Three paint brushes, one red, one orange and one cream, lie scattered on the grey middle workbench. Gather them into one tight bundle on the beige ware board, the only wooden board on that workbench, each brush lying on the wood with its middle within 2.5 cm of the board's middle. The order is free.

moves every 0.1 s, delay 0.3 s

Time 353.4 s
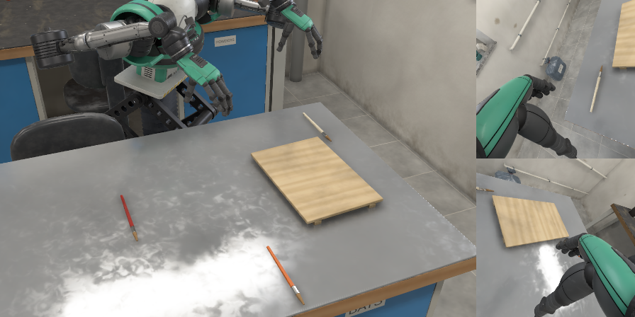C535 R481661547500600500591500459096t515488623i521606624m504606625r487607622l472604602e380637575 L546663634500600500409500541096t515512623i521394624m504394625r487393622l472396602e539661714

hold
Rm500498500
Ri498500500m500481499r500489501l500498501
Ri496500500m500456485r500458494l502476507
Ri495500500m502445462r502437467l506446496
Rm502460456r503450448l507439468
Ri498500500l505462455
Rl501489465
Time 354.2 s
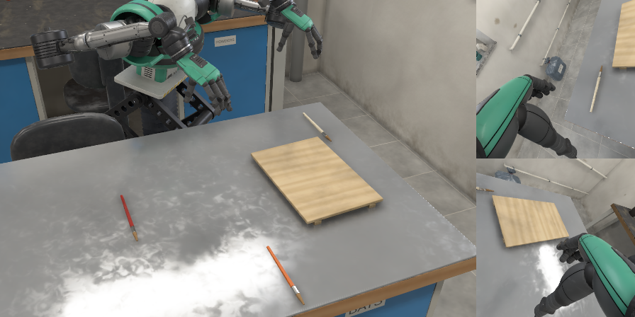C535 R481661547500600500591500459080t515488623i517606624m504561609r488562613l474576609e380637575 L546663634500600500409500541096t515512623i521394624m504394625r487393622l472396602e540661714

Rm500499494l500500486
R500500500m500500495r500501495l501500495
R500503500l501501497 L500503500
R501510500l500501497e500500504 L501511500e503509500
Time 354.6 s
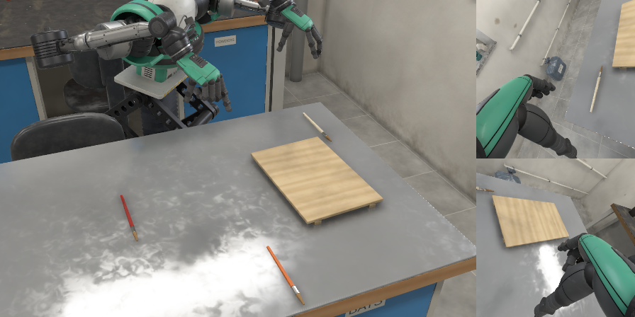C535 R481661547500600500591500459072t515488623i515605624m506543579r490540571l478538564e380637575 L546663634500600500409500541096t515512623i521394624m504394625r487393622l472396602e540661714

R501519500500500501500r500500499l500501499e500504506 L501520500500500501500e507516500
R502528500e501509508 L502529500e510521501
R502528499e500512508 L502528499e511519503
R501524499e501514507 L501524500e510517501
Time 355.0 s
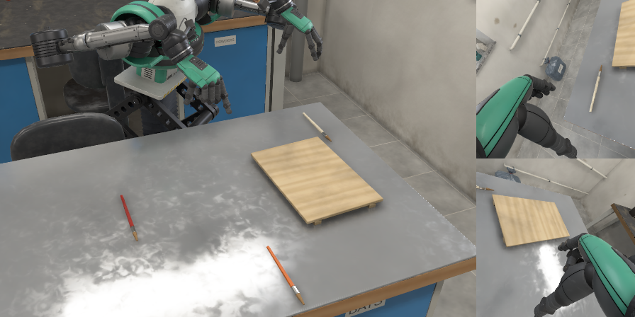C535 R481665547499600500591501459072t515488623i515606624m506544574r490541566l479539560e380637576 L546667634499600500409499541096t515512623i521394624m504394625r487393622l472396602e541665714

R499520500e501517506 L499520500e510515500
R499518501e501518506 L499518501e510514500
R499519501e501519506 L499518501e510513500
R499516500e501520506 L499515501e510511499
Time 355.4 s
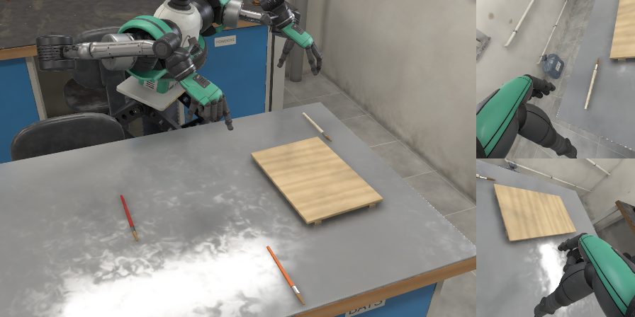C535 R482675546499600500591501459072t515488623i515606624m506544574r490541566l479539560e380641579 L547677633499600500409499541096t515512623i521394624m504394625r487393622l472396602e544671715

R498509501e501521506 L498509501e509508497
R498501501500500499500 L498500501500500499500
hold
hold
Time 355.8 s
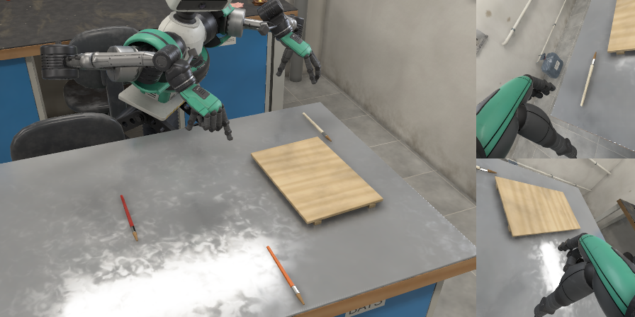C535 R481682547499600500591501459072t515488623i515606624m506544574r490541566l479539560e380651582 L547685634499600500409499540096t515512623i521394624m504394625r487393622l472396602e549677715

hold
hold
hold
R501500500501501500500
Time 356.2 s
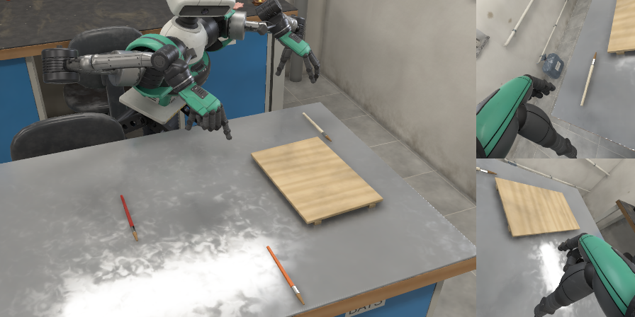C535 R480681547500600500591500459072t515488623i515606624m506544574r490541566l479539560e380652582 L546684634500600500409500541096t515512623i521394624m504394625r487393622l472396602e549677714

R501498499502503498500
R502497497504505497500
R504496494506508496500e502504496
R506496492508510494500e503506494
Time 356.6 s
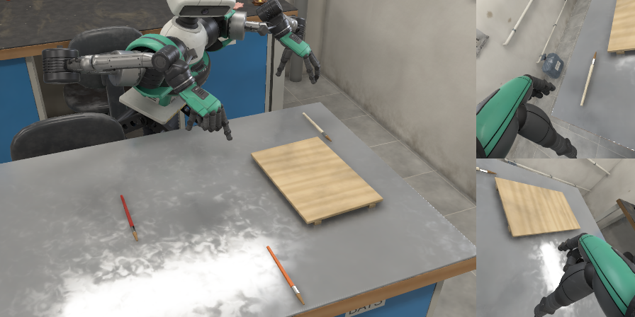C535 R481682547500600501591500459072t515488623i515606624m506544574r490541566l479539560e380652582 L546684634500600500409500541096t515512623i521394624m504394625r487393622l472396602e549677714

R508495490509513493500e503506494
R509492489511515491500e504506493
R510491488514517490500e505507492
R511490485516519489500e505508492
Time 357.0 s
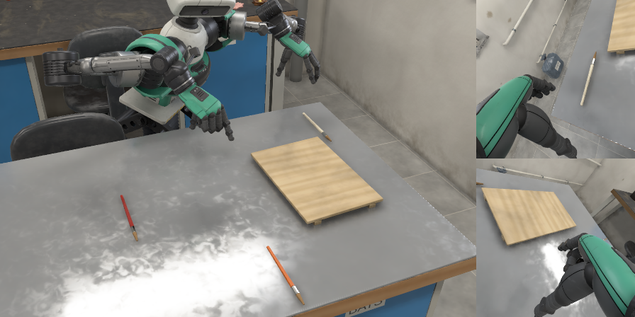C535 R483680544508599510585498448072t515488623i515606624m506544574r490541566l479539560e381653581 L546684634500600500409500541096t515512623i521394624m504394625r487393622l472396602e550677714

R512490482518521488500e506508491
R513489480520523487500e507509490
R513488477522525487500e508509489
R513488475524526486500e509511489
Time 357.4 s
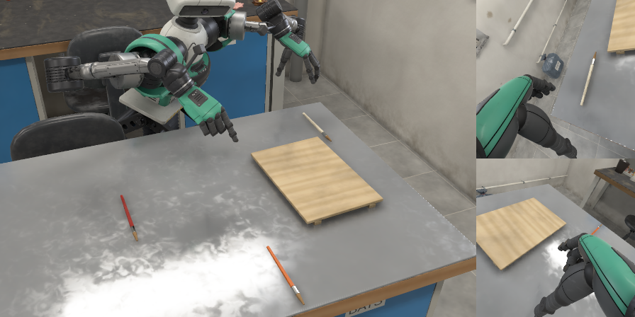C535 R489676538530592527566501425072t515488623i515606624m506544574r490541566l479539560e384657577 L546684634500600500409500541096t515512623i521394624m504394625r487393622l472396602e550677714

R514488472525527485500e510510489
R514489470527528485500e511511489
R513489467530529484500e513510488
R512491465532529484500e514511488
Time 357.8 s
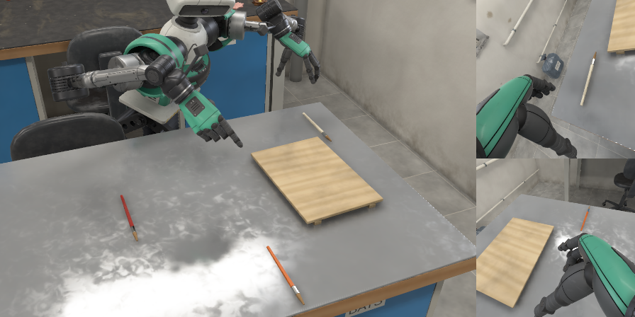C535 R494671530555575538541515410072t515488623i515606624m506544574r490541566l479539560e386660573 L546684634500600500409500541096t515512623i521394624m504394625r487393622l472396602e549677714

R512492463533530483500e515510488
R511494462534530483500e515511489
R510497461536530483500e518510488 L500500500
R509499461537530484500e517509490
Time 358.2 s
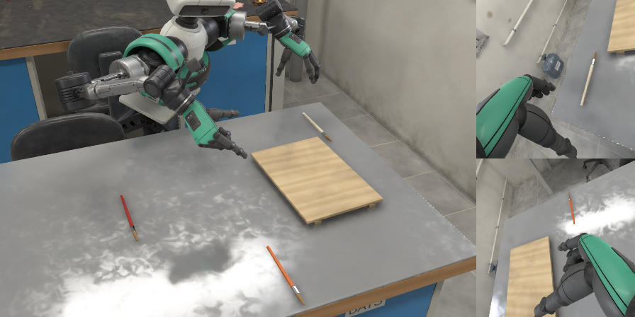C535 R502665514587538533509553416072t515488623i515606624m506544574r490541566l479539560e393665567 L546684634500600500409500541096t515512623i521394624m504394625r487393622l472396602e549677714

R508503461537530484500e518509490
R507505462538530484500e519509490
R507509463538529484500
R506510465538529484500
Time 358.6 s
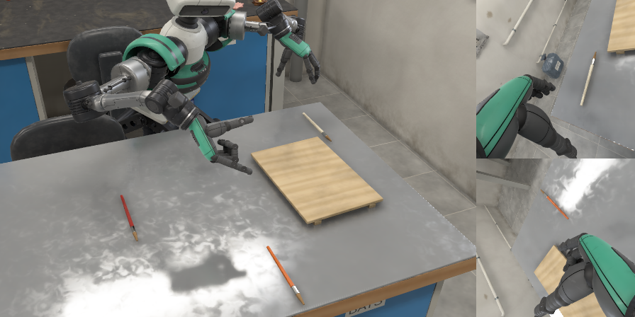C535 R506663497600505504497588452072t515488623i515606624m506544574r490541566l479539560e401669562 L546684634500600500409500541096t515512623i521394624m504394625r487393622l472396602e549677714

R506514468538528484500
R505516471538527484500
R506517474537526485500
R506518477536526486500
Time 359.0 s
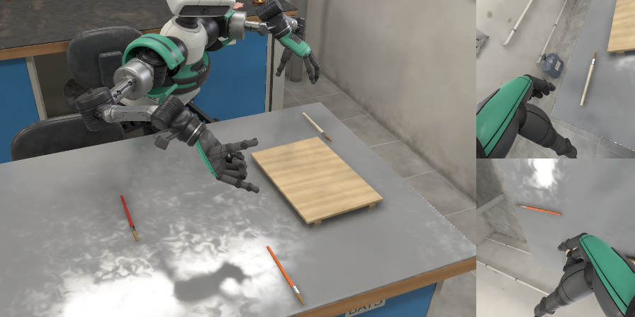C535 R508667481592492462510599504072t515488623i515606624m506544574r490541566l479539560e409672558 L546684634500600500409500541096t515512623i521394624m504394625r487393622l472396602e549677714

R506518481535525486500
R506519484534524487500e518501497
R507518487532522487500
R507517490530521488500
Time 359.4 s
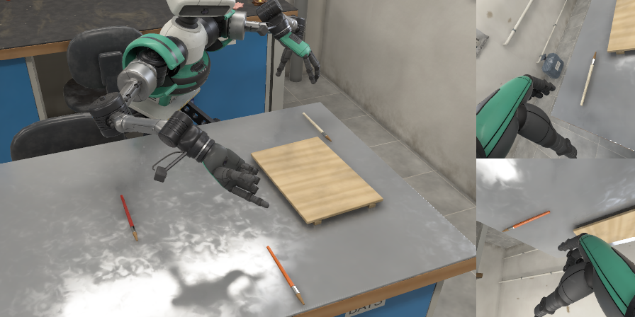C535 R510675470572503430539581543072t515488623i515606624m506544574r490541566l479539560e419675556 L546684634500600500409500541096t515512623i521394624m504394625r487393622l472396602e549677714

R507518492529520489500
R507516494527519490500
R508514496525518490500
R507512497523516491500
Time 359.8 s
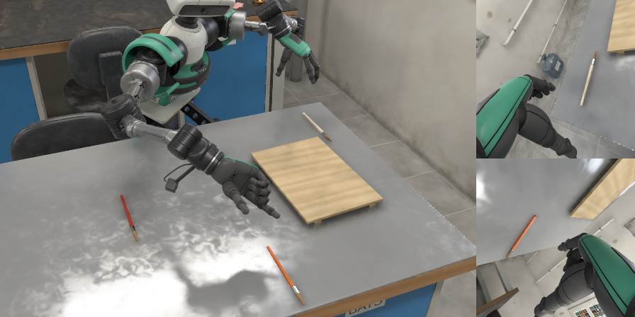C535 R512683464551526418566550556072t515488623i515606624m506544574r490541566l479539560e426675555 L546684634500600500409500541096t515512623i521394624m504394625r487393622l472396602e549677714

R507510499520515492500
R506509499518513493500
R506508500516512493500
R505506500513510494500
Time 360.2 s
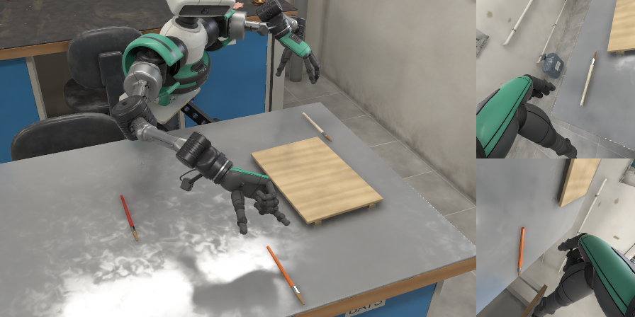C535 R515690463536548420583522551072t515488623i515606624m506544574r490541566l479539560e433676555 L546684634500600500409500541096t515512623i521394624m504394625r487393622l472396602e549677714

R504504500511508496500
R503503500508506497500
R503502501506505497500
R501502500504503498500
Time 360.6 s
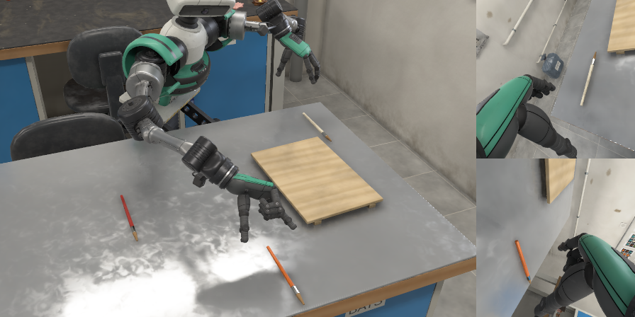C535 R516693463529561426591505540072t515488623i515606624m506544574r490541566l479539560e437676555 L546684634500600500409500541096t515512623i521394624m504394625r487393622l472396602e549677714

hold
hold
R502510502t500501500i500499500
R503520503t500506502i500494502
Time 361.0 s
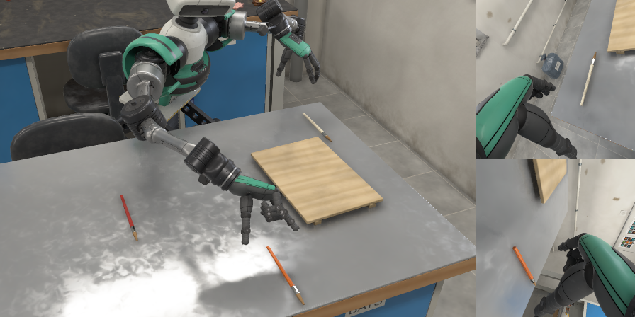C535 R517694463528565429593500536072t515488623i515606624m506544574r490541566l479539560e438676555 L546684634500600500409500541096t515512623i521394624m504394625r487393622l472396602e549677714

R503527503t500512501i500489501
R501525501t500514500i500485498
R500523501t500511498i500488496
R500519502t500509493i500490489
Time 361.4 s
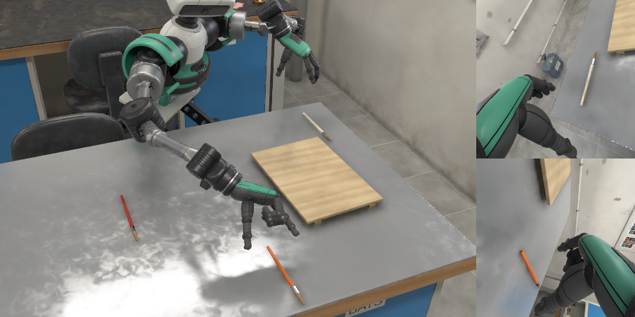C535 R518699464528564429593500536067t515491624i515602625m506544574r490541566l479539560e437678555 L546684634500600500409500541096t515512623i521394624m504394625r487393622l472396602e549677714

R499516502t500511486i500489484
R499513500t501510485i501490487
R499511500t501510489i501490494
R500508500t501512495i501490499
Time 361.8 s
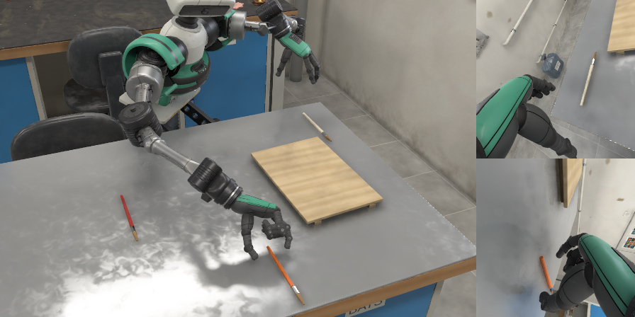C535 R518709464528564429593500536037t516510618i516581614m506544574r490541566l479539560e435682555 L546684634500600500409500541096t515512623i521394624m504394625r487393622l472396602e549677714

R499506500i501495500
R499504501t501508499i501495500
Rt499498499i500498499l500500499
Rt500502498i501492497m500500498r500500498l500500498
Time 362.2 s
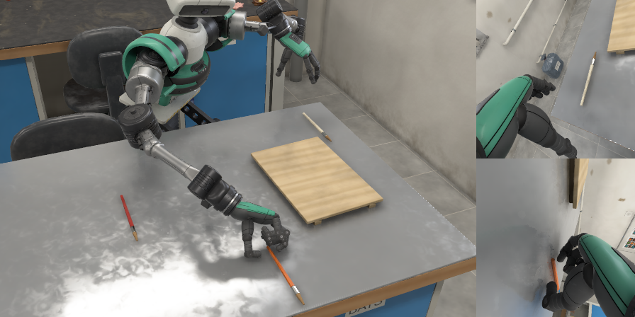C535 R518713464528564429593500536020t517522607i517570608m506544574r490541566l479539560e435683555 L546684634500600500409500541096t515512623i521394624m504394625r487393622l472396602e549677714

Rt501510496i502486493m501500497r500500497l500500497
R500501500t502515495i503484493m501500497r500500497l501500497
Rt502511497i502489497m500500497r500500497
Rt501502500i500498502m500500497r500500497l501501497
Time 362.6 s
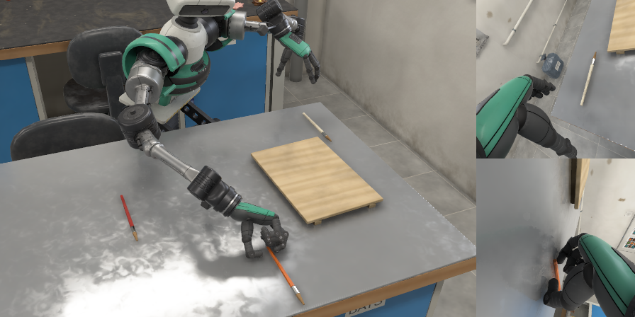C535 R518714464528564429593500536010t516528605i518562605m506543572r490540565l479539558e434683555 L546684634500600500409500541096t515512623i521394624m504394625r487393622l472396602e549677714

Rt500498502i499502504m500500497r500500497
R500500499t500495502i499504504m500500497r500500497l500500498
Rt500498502i499501503m500500497r500500497l500500498
Rt500501501i500499502r499501498
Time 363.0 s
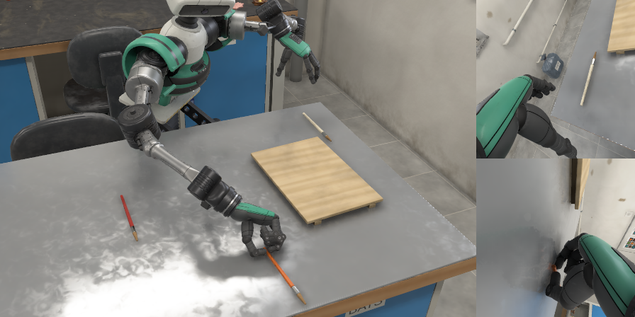C535 R518714465528564429593500536000t518535604i519554604m507543568r490540561l479540555e434683555 L546684634500600500409500541096t515512623i521394624m504394625r487393622l472396602e549677714

Ri500498500m500501498l500501499
Rt501504499i501497499r500501499l500501499
Rt501504499i501496499m500501498r500501499
Rt501504499i501496499r500501498l500501499
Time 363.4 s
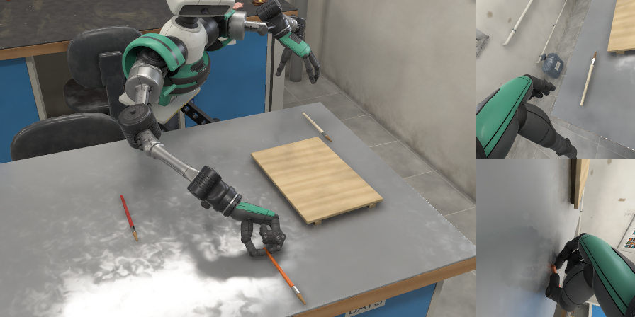C535 R518713464528564429593500536000t517534605i519555606m507544565r490541558l479540553e434683555 L546684634500600500409500541096t515512623i521394624m504394625r487393622l472396602e549677714

Ri500496499
R499502500t500505498i500495498r500501499
R498501503
R496500507t501505498
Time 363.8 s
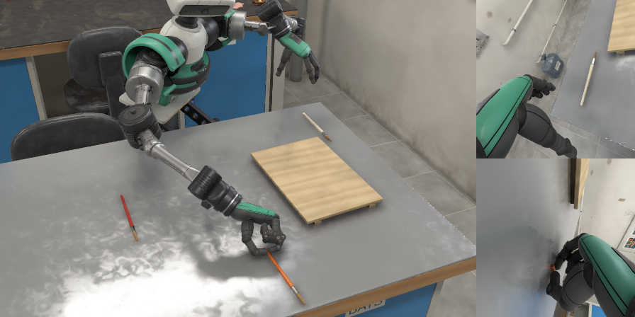C535 R518713464528564429593500536000t518536605i519553606m507545563r490542557l478542551e435683555 L546684634500600500409500541096t515512623i521394624m504394625r487393622l472396602e549677714

R495499513i501495498
R494498517t501505498i501495498
R492497523
R489497529
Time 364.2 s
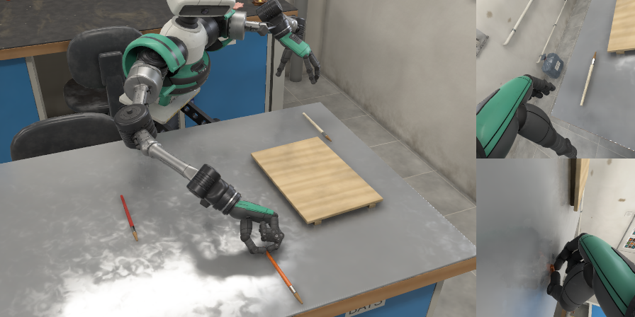C535 R517713467528564429593500536000t517536606i519553607m507545563r490542556l478542551e429682555 L546684634500600500409500541096t515512623i521394624m504394625r487393622l472396602e549677714

R486496537t501503499i501497499
R483495544t501504498i501496498
R482496548500500500500
R482498550t501505497i501495497e459480517
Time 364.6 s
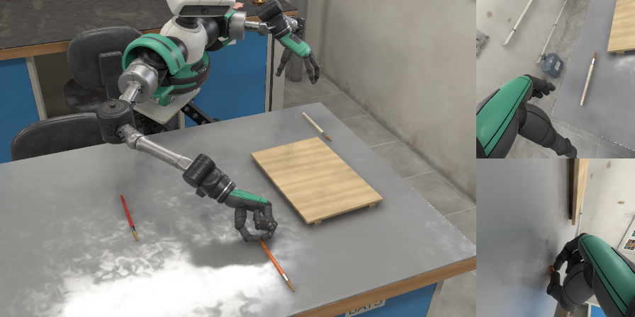C535 R513712479528564428593500536000t517536606i519553607m507545563r490542556l478542551e415678557 L546684634500600500409500541096t515512623i521394624m504394625r487393622l472396602e549677714

R483499550t501506497
R484500548
R485502542i500494496
R487502535
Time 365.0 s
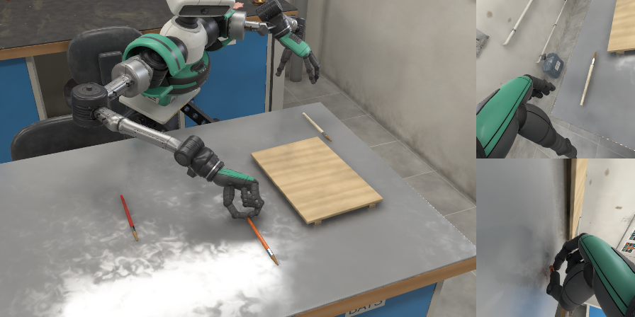C535 R506711496527564428593501536000t518536606i520553608m507545563r490542556l478542551e402670562 L546684634500600500409500541096t515512623i521394624m504394625r487393622l472396602e549677714

R490502527
R493502520
R495501515t501504498i501495497
R496501512t500503499i500497498m500500501
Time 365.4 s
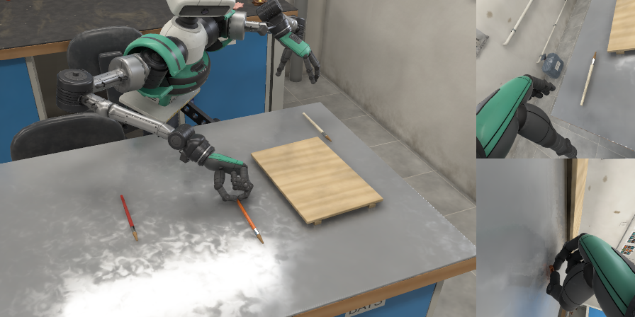C535 R500712514528564428593500536000t518536606i520552607m507545563r490542556l478542551e390662570 L546684634500600500409500541096t515512623i521394624m504394625r487393622l472396602e549677714

Rm500500502r500500501l501499501
R499501503r500500502l501499502
Rt501503499m500500502
R500500500
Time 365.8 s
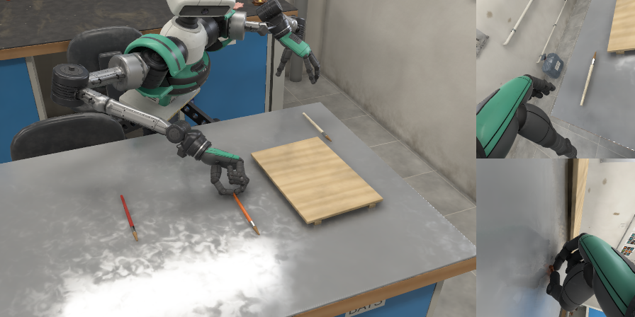C535 R499712519528564428593500536000t517536606i519552607m507545564r490542557l478541552e387661572 L546684634500600500409500541096t515512623i521394624m504394625r487393622l472396602e549677714

hold
Rt500501500i500499500m500500499
R500499500t500499500i500501500
R500496499t500498500i500502500
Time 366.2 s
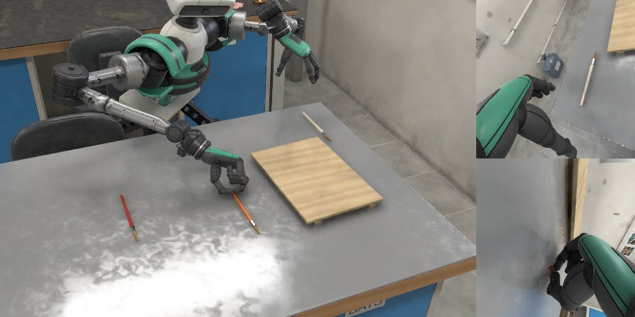C535 R499712519528564428593500536000t517536606i519552607m507544566r490542558l479541553e387661572 L546684634500600500409500541096t515512623i521394624m504394625r487393622l472396602e549677714

R500494499t500497500i500503500
Rt500493501i499509500m500500502r500499503l500499502
Rt500492500i498511500m500500506r500498504l500499504
Rt500495500m500499507r500499504l500499504
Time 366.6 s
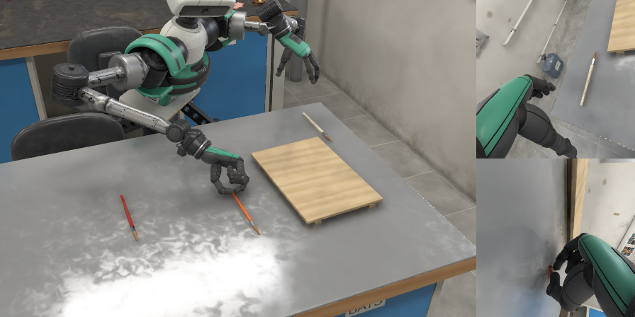C535 R499712519528564428593500536000t517535606i519554607m507544565r490542558l479541553e387661572 L546684634500600500409500541096t515512623i521394624m504394625r487393622l472396602e549677714

Rt500499500m500500506r500499504l500499504
R500498500m500500504r500500502l500500502
R500494498502500500500r500500502l500500502
R501489496504500501500i500501500r500500502
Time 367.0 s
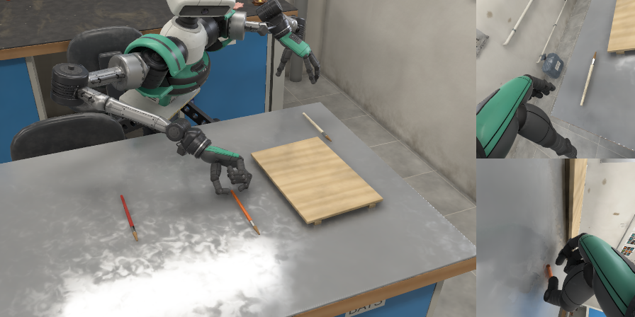C535 R499711518528564428593500536012t517527607i518564607m507544571r490541563l479539557e387661572 L546684634500600500409500541096t515512623i521394624m504394625r487393622l472396602e549677714

R502487493507500503500
R503487490509500504500
R504488487513500505500
R505489484516500506500
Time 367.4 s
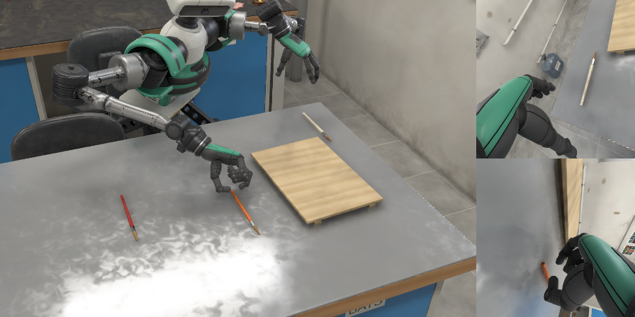C535 R499708517526568432593500536012t517528607i517566607m507544574r490540566l478539560e388661571 L546684634500600500409500541096t515512623i521394624m504394625r487393622l472396602e549677714

R505491482517500507500
R505493481517500507500
R505494481518500507500
R506496480518500507500
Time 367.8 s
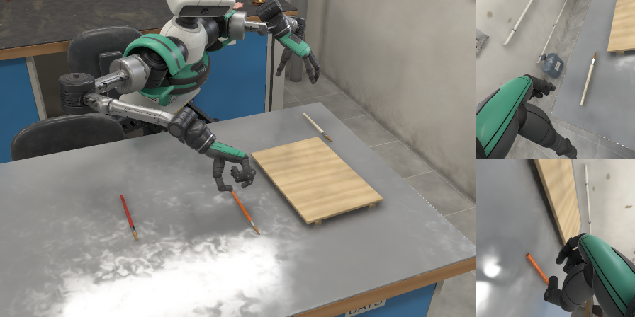C535 R500704511520583448593500536012t517528607i518566607m507544574r490540566l478539560e396666565 L546684634500600500409500541096t515512623i521394624m504394625r487393622l472396602e549677714

R506498480518500508500
R506501481517500508500
R505503484515501507500
R503504487512501506500
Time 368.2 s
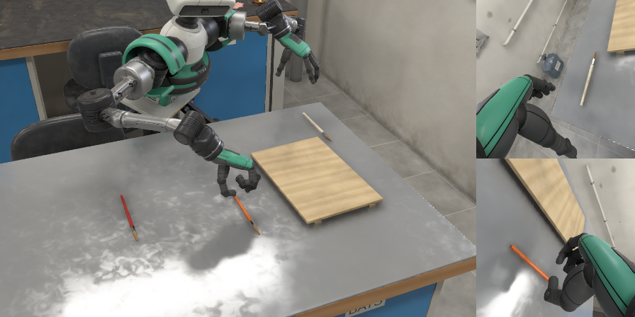C535 R502703505513594468593499537012t517528607i518566607m507544574r490540566l478539560e408673559 L546684634500600500409500541096t515512623i521394624m504394625r487393622l472396602e549677714

R502505489509501504500
R502505491506500503500
R501504495503500503500
hold
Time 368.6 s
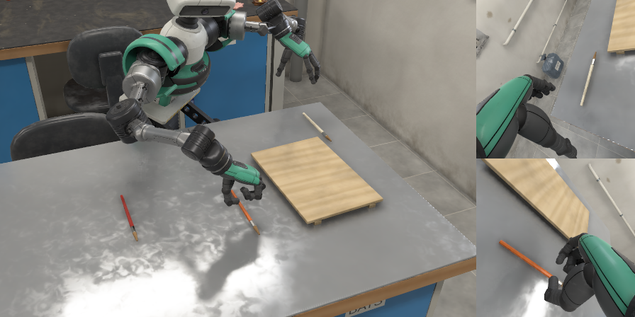C535 R504705499505599490593499537012t517528607i518566607m507544574r490540566l478539560e431678555 L546684634500600500409500541096t515512623i521394624m504394625r487393622l472396602e549677714

hold
hold
hold
R501507502
